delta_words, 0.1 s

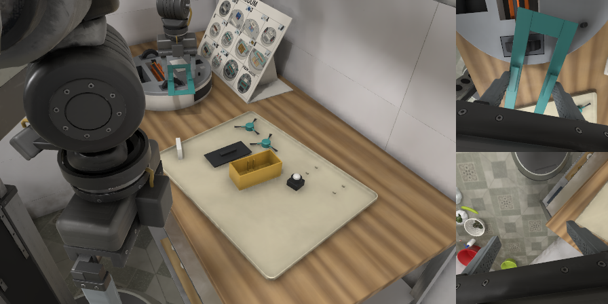R -96 332 220, 0 100 0, 16 0 99, 110. L -145 534 1001, 0 100 0, 99 0 15, 70. Base. Camera 668, 0 64 76, 100 0 0

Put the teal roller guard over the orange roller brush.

R down 1 tipaway 0 L left 30 up 2 away 53 ccw 6 close 10 B500500500
